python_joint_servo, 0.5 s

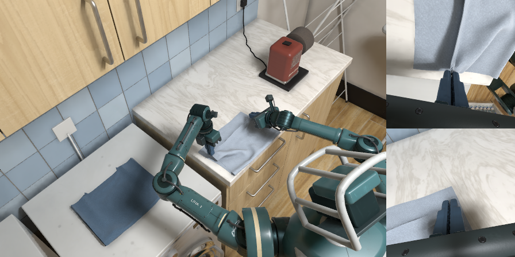R joints 85 3 -88 64 -127 42 41, 661 128 947, 67 48 -57, 58 -82 0, 2. L joints 92 56 -82 84 102 -103 -12, 476 323 948, -16 -15 -98, -66 -72 22, 2. Torso joints 319. Camera -328 339 2069, 64 4 -77, -2 -100 -7
right.servo_j([1.489, 0.048, -1.534, 1.116, -2.224, 0.731, 0.708])
right.gripper.move(0.002)
left.servo_j([1.600, 0.983, -1.433, 1.471, 1.784, -1.798, -0.213])
left.gripper.move(0.002)
torso.move(0.319)

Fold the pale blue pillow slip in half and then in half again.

right.servo_j([1.474, -0.021, -1.533, 0.991, -2.210, 0.682, 0.663])
right.gripper.move(0.003)
left.servo_j([1.586, 0.975, -1.437, 1.417, 1.766, -1.792, -0.264])
left.gripper.move(0.004)
